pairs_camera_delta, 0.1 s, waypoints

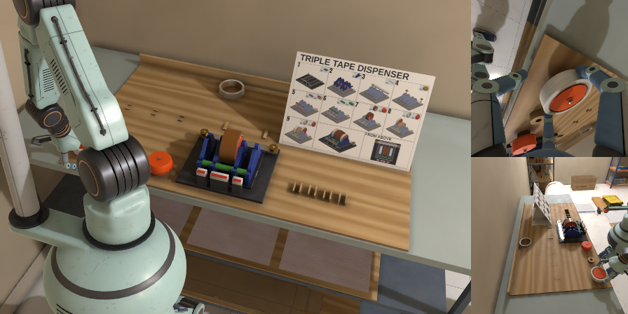R -474 -13 1428, 8 43 90, 32 -87 38, 89, tips 0 -48 146, 50 26 147, -47 24 147. Base. Camera 1035, 3 -72 -69

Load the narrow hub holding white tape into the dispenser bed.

position x=+1 y=-5 z=-5 rotation rx=-0.3 ry=+0.4 rz=+0.1 grip=-14 thumb thumb_x=+0 thumb_y=-1 thumb_z=+0 index index_x=-10 index_y=-2 index_z=+0 middle middle_x=+10 middle_y=-2 middle_z=+0 | base forward=+0 left=+0 turn_left=+0.0
